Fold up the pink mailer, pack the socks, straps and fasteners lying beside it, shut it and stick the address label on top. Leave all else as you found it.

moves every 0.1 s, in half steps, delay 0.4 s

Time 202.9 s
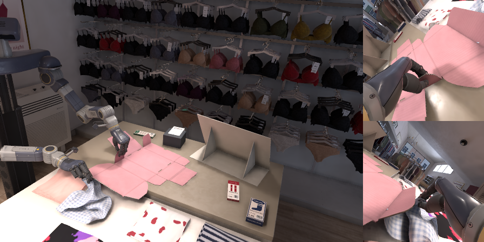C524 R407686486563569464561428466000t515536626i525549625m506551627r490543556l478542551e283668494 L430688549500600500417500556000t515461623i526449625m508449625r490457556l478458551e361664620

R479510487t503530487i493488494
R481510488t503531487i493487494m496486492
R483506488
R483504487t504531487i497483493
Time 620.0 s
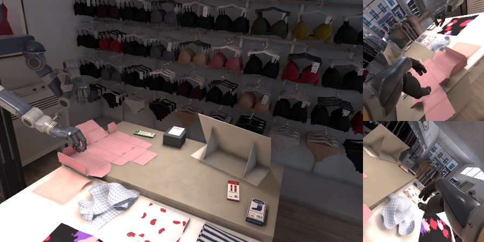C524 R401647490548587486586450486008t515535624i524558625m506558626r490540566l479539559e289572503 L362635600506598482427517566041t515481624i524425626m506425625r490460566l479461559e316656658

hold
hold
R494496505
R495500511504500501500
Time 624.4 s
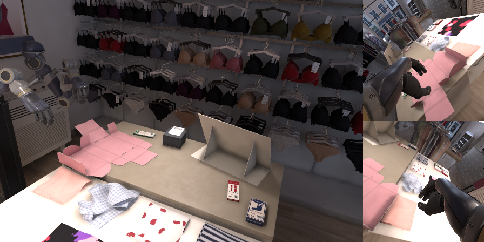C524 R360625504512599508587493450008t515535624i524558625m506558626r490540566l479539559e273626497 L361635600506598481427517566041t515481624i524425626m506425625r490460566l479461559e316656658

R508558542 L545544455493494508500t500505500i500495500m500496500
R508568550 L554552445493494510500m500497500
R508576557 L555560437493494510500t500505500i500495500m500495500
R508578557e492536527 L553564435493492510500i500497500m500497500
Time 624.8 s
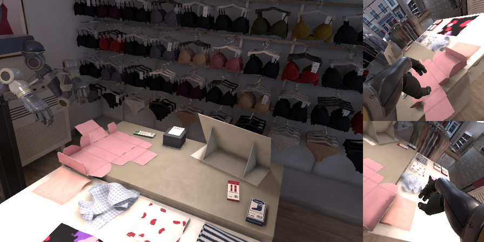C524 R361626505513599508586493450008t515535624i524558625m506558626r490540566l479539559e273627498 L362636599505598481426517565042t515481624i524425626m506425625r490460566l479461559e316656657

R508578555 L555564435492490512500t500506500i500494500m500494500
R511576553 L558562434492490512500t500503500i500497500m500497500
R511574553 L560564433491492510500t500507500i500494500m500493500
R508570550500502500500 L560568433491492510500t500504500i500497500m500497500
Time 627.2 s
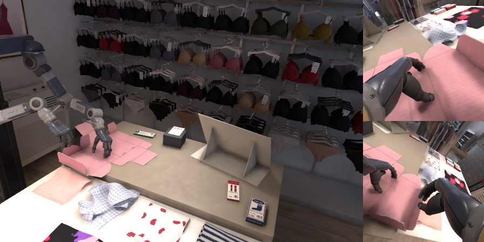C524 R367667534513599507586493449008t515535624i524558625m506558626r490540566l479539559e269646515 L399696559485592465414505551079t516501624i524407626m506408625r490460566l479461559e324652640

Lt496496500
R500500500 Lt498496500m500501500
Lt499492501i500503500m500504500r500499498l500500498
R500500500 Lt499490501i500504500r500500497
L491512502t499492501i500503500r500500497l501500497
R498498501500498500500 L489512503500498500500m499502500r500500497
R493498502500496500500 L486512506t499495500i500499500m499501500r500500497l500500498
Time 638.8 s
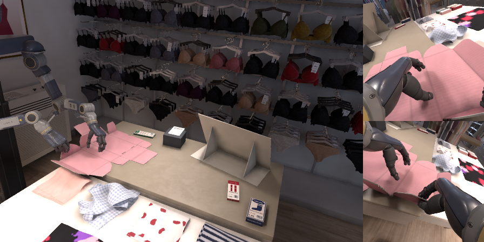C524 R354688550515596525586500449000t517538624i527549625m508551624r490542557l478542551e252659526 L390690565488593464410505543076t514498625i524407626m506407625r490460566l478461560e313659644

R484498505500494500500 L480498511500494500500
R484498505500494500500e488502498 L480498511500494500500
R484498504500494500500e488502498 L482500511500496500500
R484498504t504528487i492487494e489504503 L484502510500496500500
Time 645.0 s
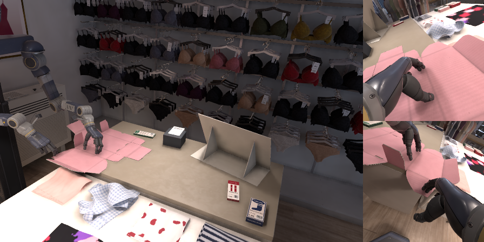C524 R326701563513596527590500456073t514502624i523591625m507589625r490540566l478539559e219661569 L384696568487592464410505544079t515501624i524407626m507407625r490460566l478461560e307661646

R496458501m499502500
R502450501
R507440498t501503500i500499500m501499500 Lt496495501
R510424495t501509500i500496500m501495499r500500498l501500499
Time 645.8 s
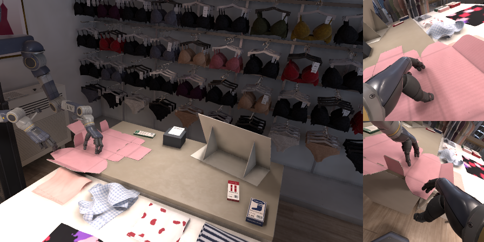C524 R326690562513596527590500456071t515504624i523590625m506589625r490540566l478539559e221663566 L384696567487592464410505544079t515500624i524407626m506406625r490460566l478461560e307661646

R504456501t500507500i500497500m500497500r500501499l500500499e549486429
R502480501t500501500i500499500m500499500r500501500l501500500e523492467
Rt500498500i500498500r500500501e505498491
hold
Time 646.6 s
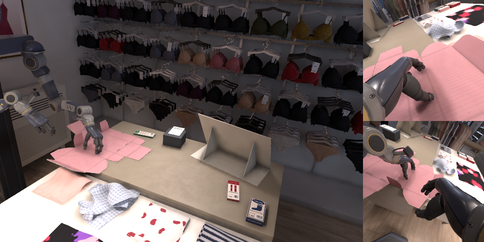C524 R328667561513596527590500456051t515515624i523581625m506580625r490540566l479539560e239663532 L384696568487592464410505544078t515500624i524407626m506406625r490460566l478461560e307661646

hold
R500500500
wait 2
R503494489496498499500t500497500i500502500m500502500 L498488501
R506488475492496500500t500495500i500504500m500504500 L498466501m500501501
R509484465487496500500t500494500i500505500m500506500 L500438500t501500500
R508480459485494500500t500497500m500504500 L501422504t502503500
R511474451484492499500t500493500i500507500m500507500 L504408514t502504500m500499500
R512472445481492501500t500496500i500503500m500503500 L507400525502502499500t501505500i500497500m500497500
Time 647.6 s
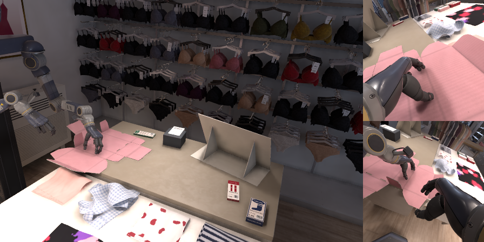C524 R329667560513596526590499457053t515513624i523581625m506581625r490540566l479539560e240663532 L384695568487593465410504544075t513497624i524407626m506407625r490460566l478461560e307661646

R513474443479492500500t500490500i500509500m500509500 L498400535511508497500t501504500
R514476441479490500500t500496500i500504500m500504500 L485406542520516496500t501505500i500496500m500496500e553472512
R510476440481490501500t500490500i500508500m500510500e511476457 L473418546531524493500t501505500i500496500m500495500e558466516
R507478444481492501500t500496500i500504500m500505500e508476461 L466432548541528489500t500505500i500496500
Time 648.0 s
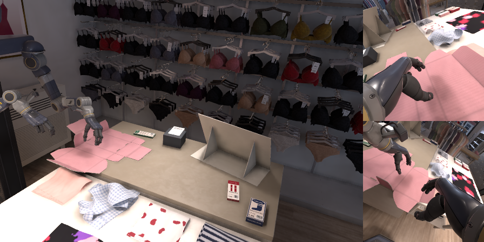C524 R332662550512598516592495461065t515507624i523587626m506587625r490540566l479539560e244660525 L385679569488593464410505544076t514498625i524407626m506407626r490460566l478461560e311660646

R507480450484494499500t501492499i500506500m500509500 L460440549545530489500t500505499i500496499m500494499
R508482459485494500500i500505500m500505500 L460446549545532491500t500504499i500496499
R508484467487494500500t500494499i500506499m500506500 L466454538538528493500t500505499i500495499m500494500
R506486473490496499500t500497499i500504499 L473464525529520494500
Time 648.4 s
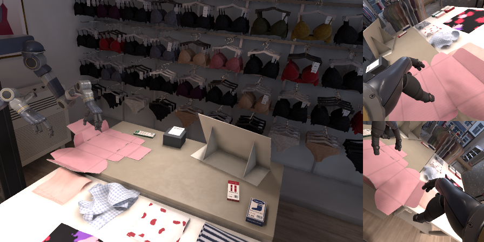C524 R335658539511599503594490468080t515499625i523594626m506594625r490540566l479539560e248655515 L384661577488596475414503551086t515504624i524403626m506403626r490460566l478461560e321654648

R503492484 L483478514518512497500m500498500
hold
hold
hold
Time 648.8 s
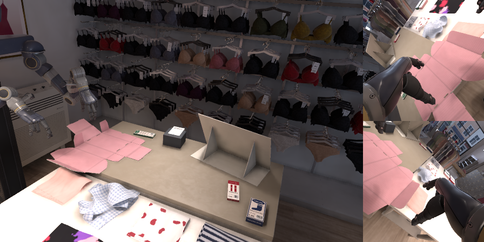C524 R337653527511599491596487475096t515490624i524603625m506604626r490540566l479539560e250652510 L375648589496599512429489569096t515511623i524396625m506396625r490460566l478461560e332646650

hold
hold
R497500503
hold
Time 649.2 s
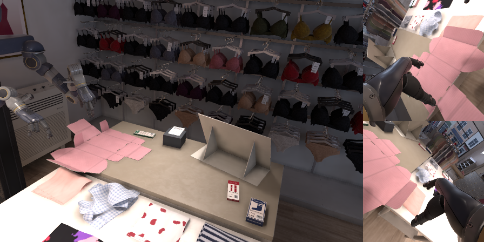C524 R338652524512599489596486476096t515488623i524605625m506606626r490540566l479539560e250651509 L373645591498598519432484572096t515513623i524394624m506394625r490460566l478461560e334644650

R495498503
hold
hold
hold
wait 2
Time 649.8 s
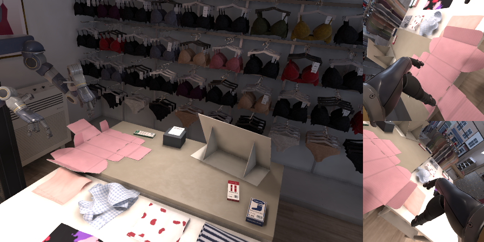C524 R338652525512599489596486476096t515488623i524605625m506606626r490540566l479539560e250651509 L374645591498598519432484572096t515513623i524394624m506394625r490460566l478461560e334644650

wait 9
B500501500
B499504498
B498511495
B496518491
B495525488
R502498509 B494531485
B493537482
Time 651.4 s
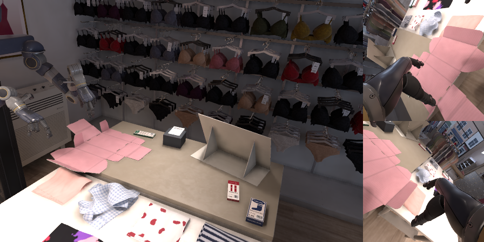C524 R337652525512599489596486476096t515488623i524605625m506606626r490540566l479539560e250651510 L374645591498598520432484572096t515513623i524394624m506394625r490460566l478461560e335644650

B492543479
B491548477
B490553475
B489557473
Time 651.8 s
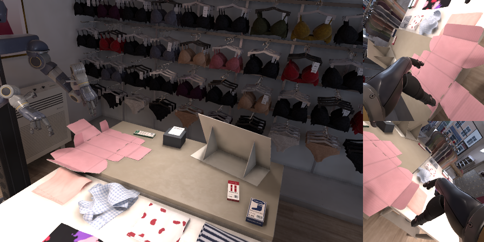C524 R337652530512599489595486473096t515488623i524605625m506606626r490540566l479539560e249651519 L375645595498598520434484574096t515513623i524394624m506394625r490460566l478461560e339644657

B489561471
B489564469
B488566468
B488568468
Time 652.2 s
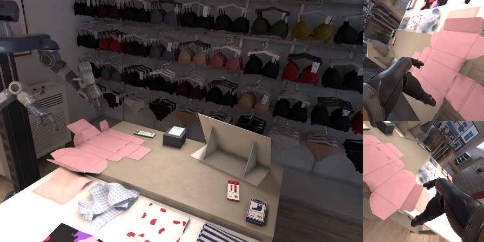C524 R338652545511599488593486466096t515488623i524605625m506606626r490540566l479539560e250651539 L381645607500598520440484578096t515513623i524394624m506394625r490460566l478461560e349644670

B488569467
B488569467
B487568467
B488568467
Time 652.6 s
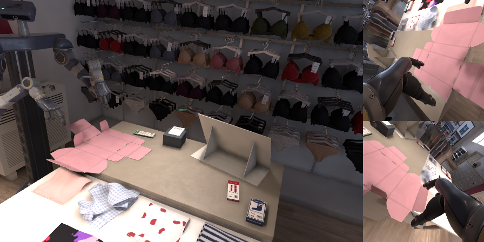C524 R341652563509599487589486457096t515488623i524605625m506606626r490540566l479539560e252651565 L390645621501598520448484584096t515513623i524394624m506394625r490460566l478461560e363644687

B488566468
B488563470
B489560471
B490557473
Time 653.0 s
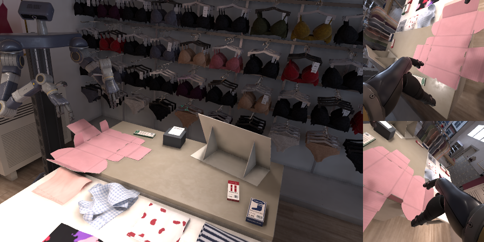C524 R346652583508599486585486448096t515488623i524605625m506606626r490540566l479539560e258651593 L400645635503598519456484589096t515513623i524394624m506394625r490460566l478461560e380644703

B490553475
B491547477
B492542480
B493536483
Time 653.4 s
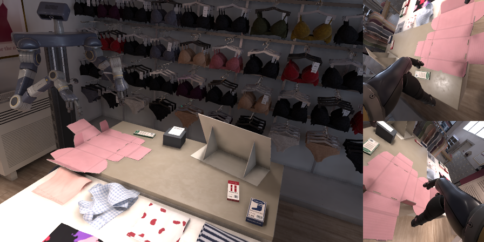C524 R353652600507599485579486441096t515488623i524605625m506606626r490540566l479539560e265651619 L411645647505598519465484592096t515513623i524394624m506394625r490460566l478461560e398644716

B494530485
B496524488
B497517492
B498510495
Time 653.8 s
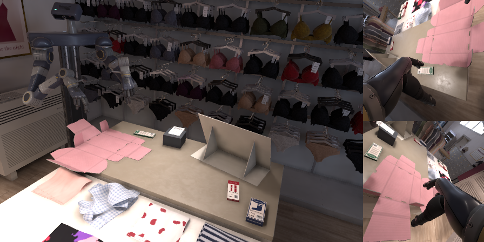C524 R359652613505599485575486435096t515488623i524605625m506606626r490540566l479539560e273651638 L421645656506598518472484595096t515513623i524394624m506394625r490460566l478461560e412644726

B499505498
B499505496
B498511491
B497520485
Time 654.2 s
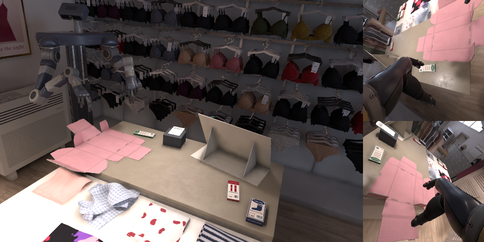C524 R362652619505599484572486433096t515488623i524605625m506606626r490540566l479539560e277651647 L426645660507598518475484596096t515513623i524394624m506394625r490460566l478461560e419644730

B497528480
B496535475
B495542470
B495547465
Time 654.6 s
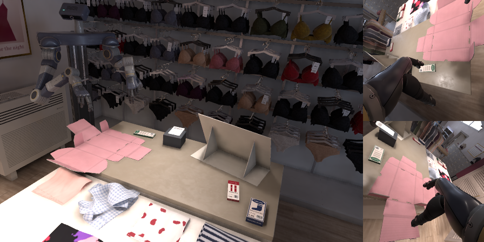C524 R362652620505599485571486431096t515488623i524605625m506606626r490540566l479539560e278651650 L425645659508598518477484596096t515513623i524394624m506394625r490460566l478461560e421644730

B495552460
B494557457
B493561455
B493564453
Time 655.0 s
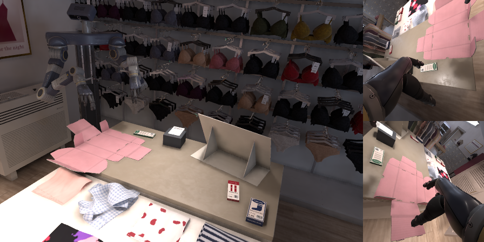C524 R365652627504599484566486426096t515488623i524605625m506606626r490540566l479539560e283651663 L432645661509598517484484597096t515513623i524394624m506394625r490460566l478461560e432644732

B494566451
B494568450
B494567450
B493566451
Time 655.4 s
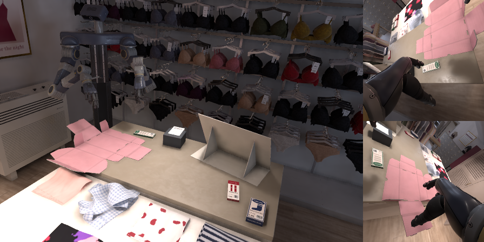C524 R369652636502599484556486418096t515488623i524605625m506606626r490540566l479539560e293651683 L440645662511598516497484599096t515513623i524394624m506394625r490460566l478461560e450644733

B493564452
B494562454
B495558457
B494553461
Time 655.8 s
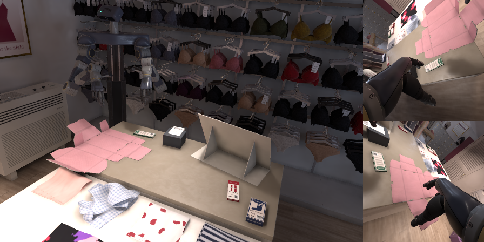C524 R377652648499599484543486411096t515488623i524605625m506606626r490540566l479539560e309651705 L451645662513598514512484598096t515513623i524394624m506394625r490460566l478461560e471644730

B494547465
B495541469
B496535474
B497528479
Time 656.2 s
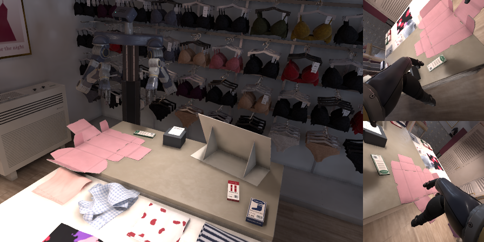C524 R386652657497599484530486406096t515488623i524605625m506606626r490540566l479539560e326651723 L461645661515598512525484595096t515513623i524394624m506394625r490460566l478461560e490644725

B498521484
B498513490
B499506496
B503506494
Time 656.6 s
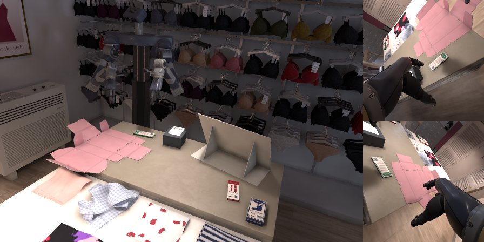C524 R392652662495599484521486403096t515488623i524605625m506606626r490540566l479539560e339651734 L468645659516598511534484593096t515513623i524394624m506394625r490460566l478461560e503644720

B508515486
B514527475
B519538466
B523546458
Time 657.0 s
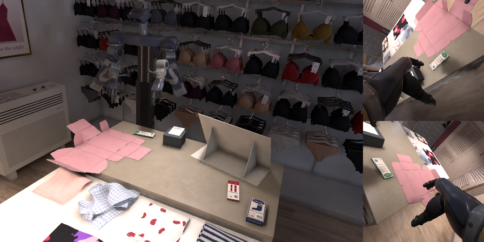C524 R395652664495599485517486403096t515488623i524605625m506606626r490540566l479539560e344651737 L470645658516598510537484591096t515513623i524394624m506394625r490460566l478461560e507644718

B526551453
B529554449
B530555448
B529554449
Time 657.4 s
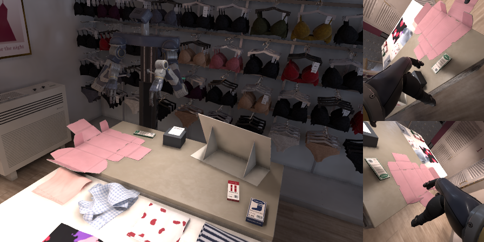C524 R395652661494599485510486402096t515488623i524605625m506606626r490540566l479539560e351651737 L469645650518598509544484589096t515513623i524394624m506394625r490460566l478461560e512644707

B526551453
B523545458
B519537466
B514527475
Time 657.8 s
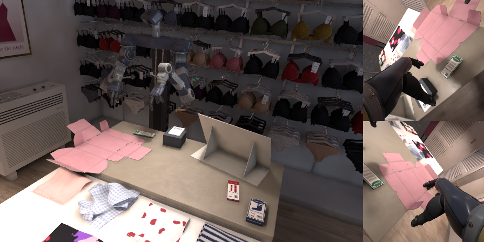C524 R400652652491599486496486401096t515488623i524605625m506606626r490540566l479539560e366651735 L472645630518598506557484581096t515513623i524394624m506394625r490460566l478461560e522644681

B508516485
hold
hold
hold
